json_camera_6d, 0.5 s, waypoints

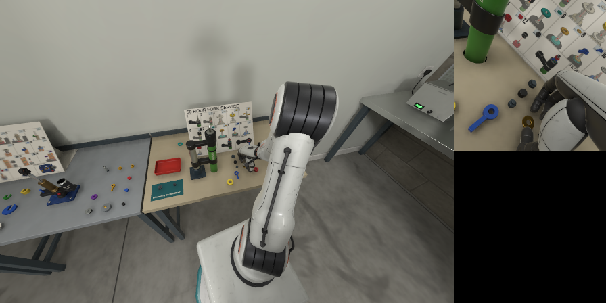R 110 88 950, 0 67 74, -48 -65 59, 19, tips 24 38 155, 24 95 157, 9 61 105, -14 57 93, -30 54 83. Base. Head -23 48. Camera 1521, 0 -67 -74
{"arm": {"position": [0.110, 0.088, 0.950], "rotation": [-0.875, 0.360, -0.324, -0.485, -0.649, 0.586], "gripper": 0.019, "thumb": [0.024, 0.038, 0.155], "index": [0.024, 0.095, 0.157], "middle": [0.009, 0.061, 0.105], "ring": [-0.014, 0.057, 0.093], "little": [-0.030, 0.054, 0.083]}, "base": [0.000, 0.000, 0.000], "head": [-0.398, 0.830]}

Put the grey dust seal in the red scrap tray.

{"arm": {"position": [0.106, 0.065, 0.923], "rotation": [-0.862, 0.377, -0.340, -0.508, -0.639, 0.578], "gripper": 0.019, "thumb": [0.024, 0.038, 0.155], "index": [0.024, 0.095, 0.157], "middle": [0.009, 0.061, 0.106], "ring": [-0.014, 0.057, 0.094], "little": [-0.030, 0.055, 0.084]}, "base": [0.000, 0.000, 0.000], "head": [-0.397, 0.830]}
